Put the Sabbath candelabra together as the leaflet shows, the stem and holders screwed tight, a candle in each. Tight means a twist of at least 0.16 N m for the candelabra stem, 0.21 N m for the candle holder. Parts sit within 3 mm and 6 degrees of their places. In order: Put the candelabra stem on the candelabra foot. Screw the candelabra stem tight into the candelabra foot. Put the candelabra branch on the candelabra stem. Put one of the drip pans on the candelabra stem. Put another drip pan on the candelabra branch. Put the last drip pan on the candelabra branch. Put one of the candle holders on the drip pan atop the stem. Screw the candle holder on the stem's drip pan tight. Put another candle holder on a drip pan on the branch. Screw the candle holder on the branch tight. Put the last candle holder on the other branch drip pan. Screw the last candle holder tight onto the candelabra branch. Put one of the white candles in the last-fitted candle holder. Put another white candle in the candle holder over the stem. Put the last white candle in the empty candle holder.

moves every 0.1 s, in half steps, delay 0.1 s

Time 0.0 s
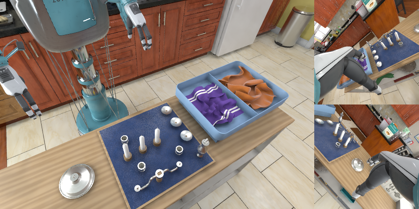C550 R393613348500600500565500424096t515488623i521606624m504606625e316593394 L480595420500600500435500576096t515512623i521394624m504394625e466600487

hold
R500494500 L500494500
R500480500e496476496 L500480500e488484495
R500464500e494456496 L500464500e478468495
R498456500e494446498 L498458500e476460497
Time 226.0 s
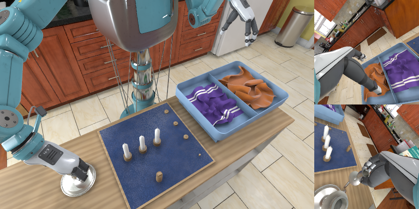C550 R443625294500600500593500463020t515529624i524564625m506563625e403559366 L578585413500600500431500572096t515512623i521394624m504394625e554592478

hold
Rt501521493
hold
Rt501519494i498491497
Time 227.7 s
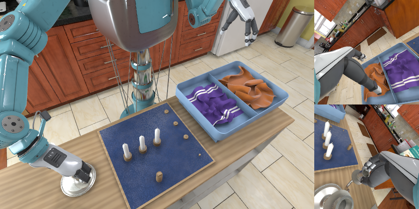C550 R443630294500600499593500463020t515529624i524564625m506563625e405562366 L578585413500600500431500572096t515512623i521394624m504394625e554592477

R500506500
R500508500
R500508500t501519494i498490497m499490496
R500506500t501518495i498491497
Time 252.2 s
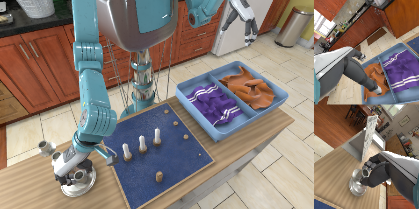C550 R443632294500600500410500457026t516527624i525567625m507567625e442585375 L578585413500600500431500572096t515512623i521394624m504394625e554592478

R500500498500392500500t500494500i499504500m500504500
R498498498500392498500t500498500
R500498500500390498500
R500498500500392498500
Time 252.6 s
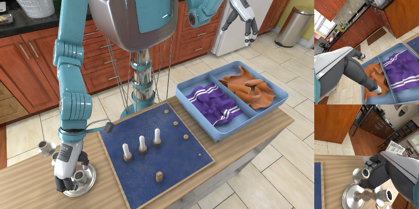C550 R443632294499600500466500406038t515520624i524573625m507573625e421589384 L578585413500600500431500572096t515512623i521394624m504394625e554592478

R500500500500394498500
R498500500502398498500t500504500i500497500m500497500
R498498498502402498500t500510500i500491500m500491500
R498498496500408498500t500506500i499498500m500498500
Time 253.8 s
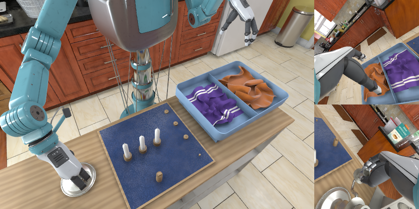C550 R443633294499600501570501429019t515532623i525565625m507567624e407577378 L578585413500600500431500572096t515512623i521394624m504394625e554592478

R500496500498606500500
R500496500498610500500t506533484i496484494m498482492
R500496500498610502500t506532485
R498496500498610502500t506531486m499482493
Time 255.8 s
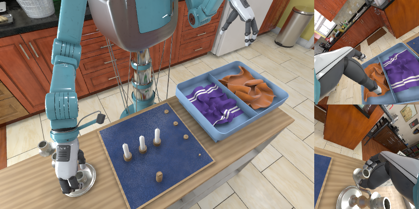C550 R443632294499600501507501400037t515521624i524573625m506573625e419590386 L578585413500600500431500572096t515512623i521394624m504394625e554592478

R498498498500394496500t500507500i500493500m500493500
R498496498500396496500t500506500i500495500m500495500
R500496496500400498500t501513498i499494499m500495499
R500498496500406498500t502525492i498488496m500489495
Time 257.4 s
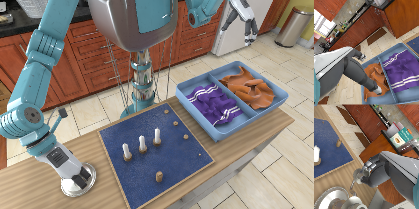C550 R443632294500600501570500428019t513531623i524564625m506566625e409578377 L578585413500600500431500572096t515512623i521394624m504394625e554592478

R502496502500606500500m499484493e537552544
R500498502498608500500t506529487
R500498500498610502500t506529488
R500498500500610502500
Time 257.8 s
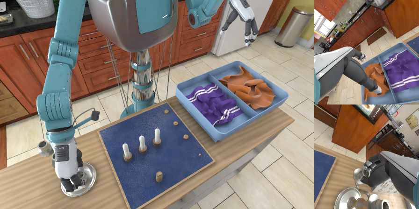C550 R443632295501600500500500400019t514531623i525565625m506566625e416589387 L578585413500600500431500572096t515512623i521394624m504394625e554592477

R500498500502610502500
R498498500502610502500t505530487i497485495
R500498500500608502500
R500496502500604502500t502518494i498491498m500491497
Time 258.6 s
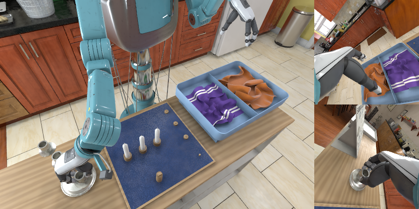C550 R444632294501600500401501484023t515528624i526566625m506567625e453579371 L578585413500600500431500572096t515512623i521394624m504394625e554592477

R498500502500408500500t500499500i500502500m500503500e432570566
R498500500500394500500t500493500i499507500m500506500
R500500500500390500500t500492500i499507500m500504500
R502500500500388498500t500494500i499504500m500503500
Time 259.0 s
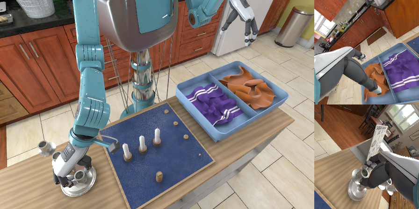C550 R443632295500600500430500428032t515524624i525571625m506571625e442590381 L578585413500600500431500572096t515512623i521394624m504394625e554592477

R502500500500388498500t500498500
R500500500500390498500e395482513
R500498500500390498500t500501501m500500501
R500498502500390498500
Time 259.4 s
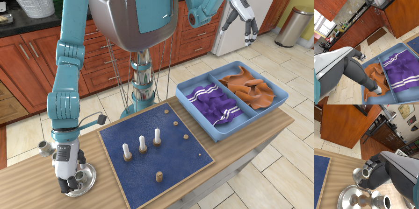C550 R443632295499600501502501400038t515520624i524573625m506573625e422591387 L578585413500600500431500572096t515512623i521394624m504394625e554592477

R500498500498390496500t500506500i500494500m500494500
R500498498500394496500t500511500i500489500m500490500e473448452
R500496498500398496500t501511497i499496499m500495498
R502498498500404498500t502523493i498491498m500490496
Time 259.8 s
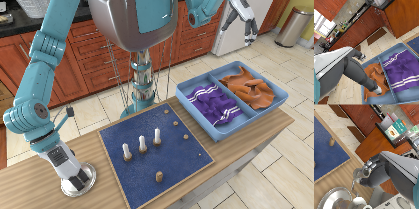C550 R443632294499600501571501430025t515527624i524568626m506568626e409581380 L578585413500600500431500572096t515512623i521394624m504394625e554592478

R502498500498430498500t504533485i497485494m499485492
R502496502498496498500t504533485i498482494m499483493
R502496502500558500500t504535483i498480493m499482492
R504496502500590500500t504535484e474552568
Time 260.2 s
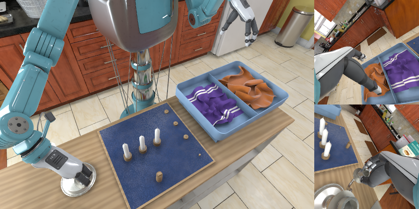C550 R443633294500600500590501457020t515531623i523567625m505566624e413574371 L578585413500600500431500572096t515512623i521394624m504394625e554592477

R504496502500600498500e502560566
R502496500498604498500
R502496500498608500500e549554543
R502496500498610500500
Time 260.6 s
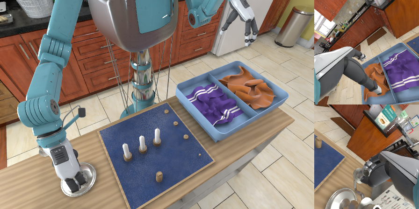C550 R443633295500600501534501406019t514532623i523567625m505565624e411585384 L578585413500600500431500572096t515512623i521394624m504394625e554592477

R502496500498610500500
R502496500498610502500
R502496500498610502500
R502496500498610502500
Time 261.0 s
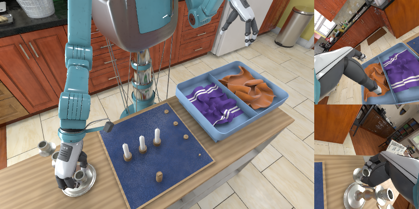C550 R444633295501600501457502410019t515532623i524567625m505565624e429593387 L578585413500600500431500572096t515512623i521394624m504394625e554592477

R500496498498610502500t504531486i498482494m501484494
R500496498500604504500t501515495i499492498m501493498
R500496500500596504500t499500500i500501500m499500500
R500496500500564502500t500499500m499501500
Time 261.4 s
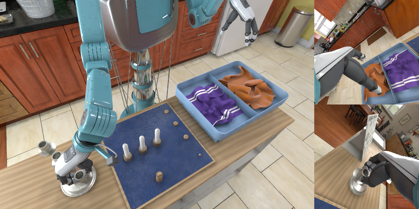C550 R444633294501600501406501466021t514531623i524567625m506566625e449586377 L578585413500600500431500572096t515512623i521394624m504394625e554592477

R498498500498494500500t500499500i499502500m499502500
R496498502498434500500t501499499i500502500m500502499
R498498504500404500500t501498499i500504500m500504499e430568568
R498500500500394500500t501492500i500505500m501505500
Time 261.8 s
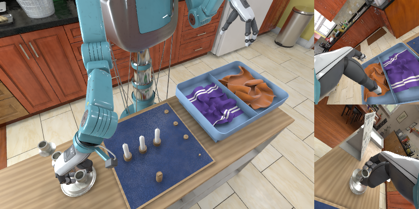C550 R444632294501600500407500462026t514528624i524569625m504568625e450585376 L578586413500600500431500572096t515512623i521394624m504394625e554592477

R500500498500390500500t500491501
R500500500500390500500t500495501i500501500m501502501
R500498502500390498500m501501501
R500500500500390498500
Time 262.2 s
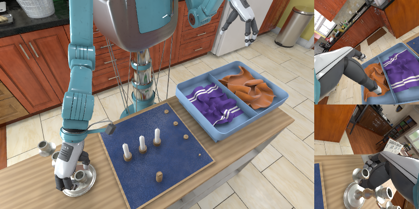C550 R443632295499600501469501405038t515520624i524573625m505572625e432593386 L578585413500600500431500572096t515512623i521394624m504394625e554592478

R500500498498390498500
R500500498500390498500t500503500i500499500m500497500
R500498500500390498500t500508500i500493500m500492500
R500498498500392496500t500505500i500495501m500496500
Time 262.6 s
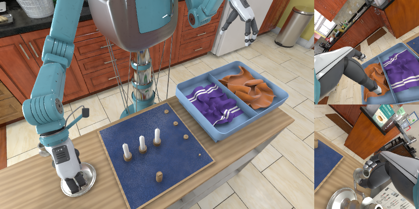C550 R443633295499600501537502407037t515521624i524573625m506572625e413587385 L578585413500600500431500572096t515512623i521394624m504394625e554592478

R500498498500398496500t501510498i499496499m500496498
R498498498500406496500t502521493i499491497m500491495
R500496500500432498500t504534486i498485495m500484493
R500494500498468498500t503534485i498484495m499483493
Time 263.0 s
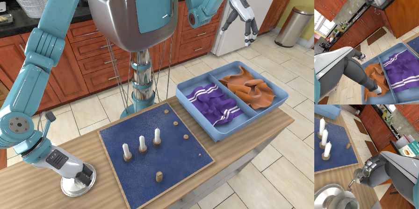C550 R443633294499600501590501456022t516530623i523567624m506567624e413575371 L578585413500600500431500572096t515512623i521394624m504394625e554592478

Rt503534484i498483495m499481493
R500496500500498500500t503535483i498482494m499480492
R502496498
hold
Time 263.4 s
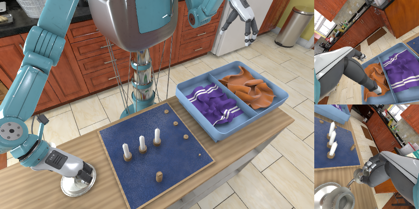C550 R443633294500600500595500470019t516531623i524565624m505566625e416571368 L578585413500600500431500572096t515512623i521394624m504394625e554592478

hold
R500496500500518500500
R500498500500544500500
R500498500498562500500
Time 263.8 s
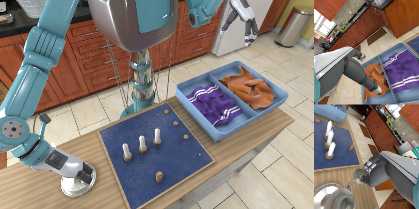C550 R443633294500600501594500466019t516531623i524565624m506566625e415572369 L578585413500600500431500572096t515512623i521394624m504394625e554592477

R500496498498566500500e471540554
R500496498500566500500
R500498500500568500500
R500498500500568500500
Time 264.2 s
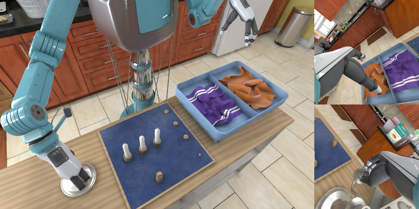C550 R443632294500600500564501423019t516531623i524565624m506566625e409580379 L578585413500600500431500572096t515512623i521394624m504394625e554592477

R500498502500568498500
R500498500500568500500
R500498502500566500500
R500496502500566500500
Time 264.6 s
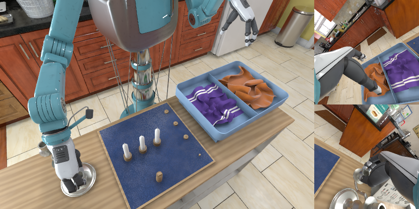C550 R443633294500600500520500402019t516531623i524565624m506566625e412587385 L578585413500600500431500572096t515512623i521394624m504394625e554592477

R500498502500568500500t502535483
R500498502500568502500
R500498502500566502500
R500498502500566502500
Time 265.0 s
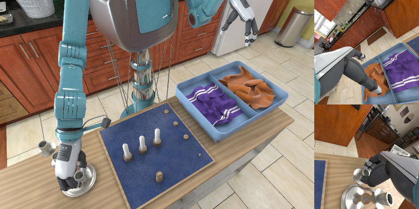C550 R444632294501600500472500404019t516531623i524565624m506566625e423592387 L578585413500600500431500572096t515512623i521394624m504394625e554592477

R500498502500566502500
R500498502500568500500t502534484i497483494
R500498502502568500500
R500498502502566502500
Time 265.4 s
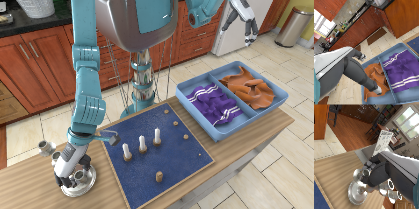C550 R444632294501600499430500429019t516531623i524565624m506566625e437591383 L578585413500600500431500572096t515512623i521394624m504394625e554592477

R500498502502566502500
R498498504500556502500
R500500502500494500500t504533485i498485495
hold
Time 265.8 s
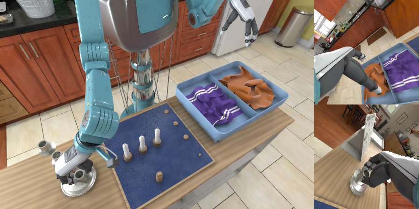C550 R444632294500600500408500461019t512532623i524564624m505567625e448585376 L578586413500600500431500572096t515512623i521394624m504394625e554592477

hold
hold
Rt505533485
hold
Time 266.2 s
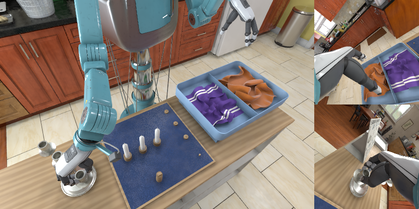C550 R444632294500600500413500451019t513531623i525564624m505566625e446587378 L578585413500600500431500572096t515512623i521394624m504394625e554592477

Rt503522492i498491497m500487495
Rt500505498i499498499m500497499
Rt500499500i500501500m500501500
R498498500t500499500i500501500m500502500
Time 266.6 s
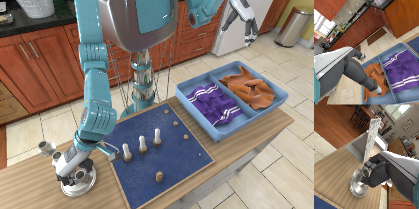C550 R444632294500600500413500451020t514530623i525564625m505567625e446587378 L578585413500600500431500572096t515512623i521394624m504394625e554592477

Rt500499500i500502500m500502500
Rt500499500i500503500m500502500
Rt500493500i500507500m500505500
Rt501492500m501503500
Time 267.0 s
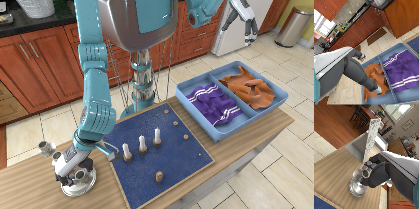C550 R444632294500600500413500450026t514527624i525567625m505569625e446587378 L578585413500600500431500572096t515512623i521394624m504394625e554592477

Rt501494501i499503501
Rt501498501
R500500500500490500500
R498502502500460500500
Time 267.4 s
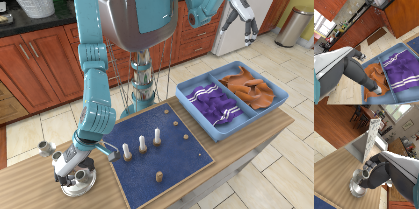C550 R444632294500600500414500450037t515520625i524572626m506572625e446587378 L578585413500600500431500572096t515512623i521394624m504394625e554592477

R496502502500430500500t500501500
R496502502500418500500
R498500500500416500500
R500500500500416500500e415502521
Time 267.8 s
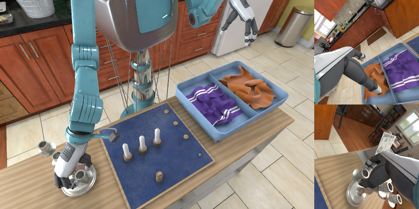C550 R444632295500600500441500419036t515521625i524572626m506572625e436592384 L578585413500600500431500572096t515512623i521394624m504394625e554592477

R498498500500426498500
R498498502500456498500
hold
R502500500
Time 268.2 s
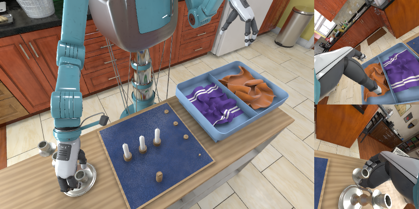C550 R443632295500600500487500401036t515521625i524572626m506572625e422592387 L578585413500600500431500572096t515512623i521394624m504394625e554592477

hold
Rt500505500i500495500m500496500
R500502498t500511500i500490500m500490500
Rt500513500i500488500m500488500
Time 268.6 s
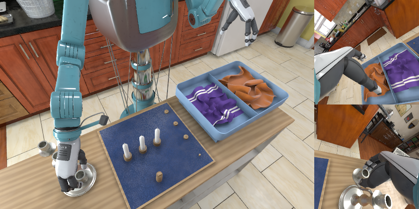C550 R443632295500600500487500401032t515523625i524569626m506570625e422592387 L578585413500600500431500572096t515512623i521394624m504394625e554592477

Rt501507498i500496499m500497499
R500502500500502500500t502519493i498491496m500494496
R500504500500508500500t504534484i497485493m499487492
R502502500500516500500t504529488i498486495m499488495
